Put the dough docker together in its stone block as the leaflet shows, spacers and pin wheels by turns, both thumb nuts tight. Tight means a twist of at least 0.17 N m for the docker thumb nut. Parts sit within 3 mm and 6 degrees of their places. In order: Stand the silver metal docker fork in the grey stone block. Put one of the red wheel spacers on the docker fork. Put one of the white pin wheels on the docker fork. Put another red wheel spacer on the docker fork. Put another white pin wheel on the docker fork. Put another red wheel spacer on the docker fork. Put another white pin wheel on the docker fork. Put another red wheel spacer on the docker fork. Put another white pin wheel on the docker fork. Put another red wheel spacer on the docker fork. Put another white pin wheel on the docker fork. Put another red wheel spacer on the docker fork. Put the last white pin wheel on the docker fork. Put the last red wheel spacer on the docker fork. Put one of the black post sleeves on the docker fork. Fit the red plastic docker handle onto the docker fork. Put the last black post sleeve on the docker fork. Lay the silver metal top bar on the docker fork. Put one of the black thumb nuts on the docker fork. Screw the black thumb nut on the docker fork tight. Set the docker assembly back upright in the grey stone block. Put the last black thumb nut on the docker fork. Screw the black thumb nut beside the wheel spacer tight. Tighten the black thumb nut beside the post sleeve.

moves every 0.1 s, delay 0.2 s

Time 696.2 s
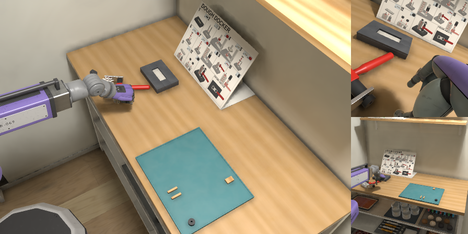C552 R442782490492597525594498535023t515518622i516577623m506536587r491531578l482532570e400731450

R493502501512510507500t500501500m500500501r500500501
R493503500511510507500t500502500r500500501
R493503500511509507500
R493502500511508506500t500502500i500502500
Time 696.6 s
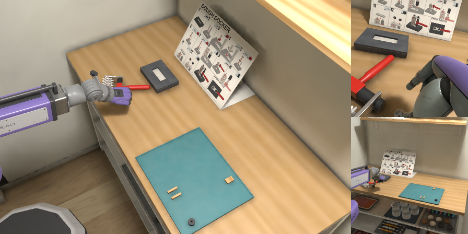C552 R439782491487590542597503522021t515518622i515573623m507536586r491531578l482532570e398734447

R493503501511509507500
R494505503509507506500
R496509505506505504500
R497512507503502501500
